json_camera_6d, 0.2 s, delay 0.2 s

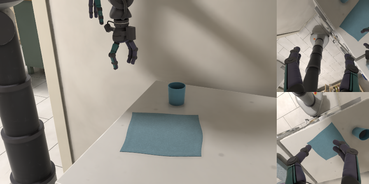R -38 -78 794, 4 90 43, 69 -33 64, 42, tips 0 -29 97, 8 25 97, -8 25 97. L -120 -216 879, 4 90 43, 35 39 -85, 83, tips 0 50 96, 8 -49 97, -8 -49 97. Camera 456, -4 -90 -43
{"right": {"position": [-0.038, -0.078, 0.794], "rotation": [-0.721, -0.274, 0.636, 0.692, -0.332, 0.641], "gripper": 0.042, "thumb": [0.000, -0.029, 0.097], "index": [0.008, 0.025, 0.097], "middle": [-0.008, 0.025, 0.097]}, "left": {"position": [-0.120, -0.216, 0.879], "rotation": [0.937, -0.182, 0.298, 0.348, 0.395, -0.850], "gripper": 0.083, "thumb": [0.000, 0.050, 0.096], "index": [0.008, -0.049, 0.097], "middle": [-0.008, -0.049, 0.097]}}

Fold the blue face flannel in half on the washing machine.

{"right": {"position": [-0.013, -0.067, 0.831], "rotation": [-0.169, -0.421, 0.891, 0.985, -0.100, 0.140], "gripper": 0.035, "thumb": [0.000, -0.023, 0.096], "index": [0.008, 0.022, 0.097], "middle": [-0.008, 0.022, 0.097]}, "left": {"position": [-0.120, -0.216, 0.878], "rotation": [0.937, -0.182, 0.298, 0.348, 0.395, -0.851], "gripper": 0.083, "thumb": [0.000, 0.050, 0.096], "index": [0.008, -0.049, 0.097], "middle": [-0.008, -0.049, 0.097]}}
